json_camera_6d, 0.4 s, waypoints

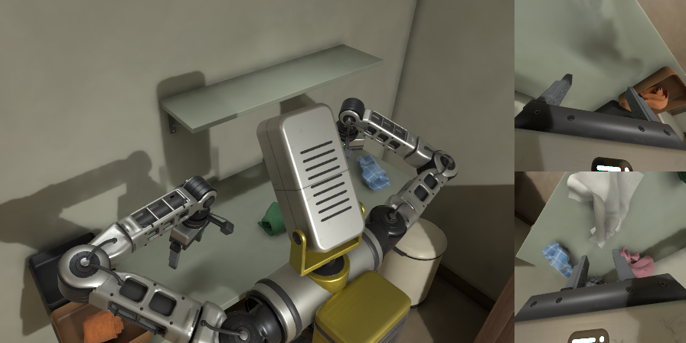R 251 -31 1304, -3 63 78, -99 8 -10, 44. L -181 199 1064, -25 72 64, -44 50 -74, 97. Base. Camera 917, 0 -80 -60
{"right": {"position": [0.251, -0.031, 1.304], "rotation": [0.121, 0.773, -0.623, -0.992, 0.075, -0.100], "gripper": 0.044}, "left": {"position": [-0.181, 0.199, 1.064], "rotation": [0.860, 0.471, -0.194, -0.443, 0.504, -0.741], "gripper": 0.097}, "base": [0.000, 0.000, 0.000]}

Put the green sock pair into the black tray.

{"right": {"position": [0.251, -0.031, 1.304], "rotation": [0.121, 0.773, -0.623, -0.992, 0.075, -0.100], "gripper": 0.044}, "left": {"position": [-0.119, 0.171, 1.101], "rotation": [0.585, 0.610, -0.534, -0.803, 0.345, -0.486], "gripper": 0.097}, "base": [0.000, 0.000, 0.000]}
